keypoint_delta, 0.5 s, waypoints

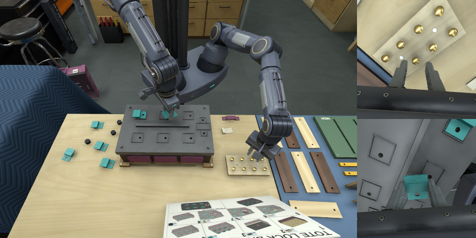R -48 586 459, 0 100 0, -49 0 87, 39. L 315 708 323, 0 100 0, -69 0 72, 33. Base. Camera 770, -1 81 59, 100 1 0

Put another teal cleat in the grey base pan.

R554504520479500503525501498 L500500500 B500500500
